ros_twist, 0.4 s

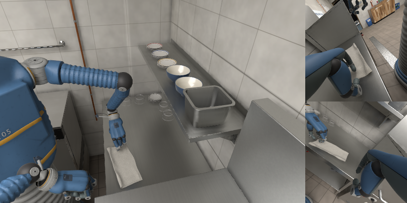R 439 84 1055, 0 0 -100, 64 76 0, 13, tips 29 48 176, 31 103 179, 11 70 119, -19 65 107. L 267 542 866, 6 -4 -100, -82 57 -8, 19, tips 29 -43 176, 31 -105 178, 11 -70 116, -18 -64 106. Camera 1019 -175 2003, -42 70 -58, 86 52 0

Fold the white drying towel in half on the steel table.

right_twist: {linear: {x: 0.000, y: 0.000, z: 0.000}, angular: {x: 0.00, y: 0.00, z: 0.00}}
right_gripper: {position: 0.013}
right_thumb: {thumb_x: 0.000, thumb_y: 0.000, thumb_z: 0.000}
right_index: {index_x: 0.000, index_y: 0.000, index_z: 0.000}
right_middle: {middle_x: 0.000, middle_y: 0.000, middle_z: 0.000}
right_ring: {ring_x: 0.000, ring_y: 0.000, ring_z: 0.000}
left_twist: {linear: {x: 0.001, y: 0.000, z: 0.003}, angular: {x: 0.00, y: 0.00, z: 0.00}}
left_gripper: {position: 0.021}
left_thumb: {thumb_x: 0.000, thumb_y: 0.000, thumb_z: 0.000}
left_index: {index_x: 0.000, index_y: 0.000, index_z: 0.000}
left_middle: {middle_x: 0.000, middle_y: 0.000, middle_z: 0.008}
left_ring: {ring_x: 0.000, ring_y: 0.000, ring_z: 0.000}
